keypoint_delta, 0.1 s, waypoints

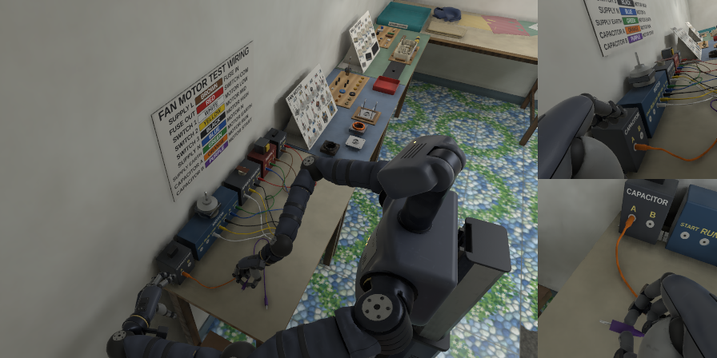R -69 1121 603, -11 90 -42, -89 10 45, 1, tips 17 35 106, 19 56 108, 7 45 64, -10 43 56, -22 42 51. L -283 1014 512, 36 80 48, 13 47 -87, 96, tips 15 12 123, 21 -106 124, 4 -106 125, -13 -107 122, -28 -104 102. Camera 1166, 1 70 71, 100 -1 0

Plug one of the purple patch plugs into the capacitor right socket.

R494494506485499502496499502t500505498i501496498m500500501r500500500l501500500 L500501499499500502497499501
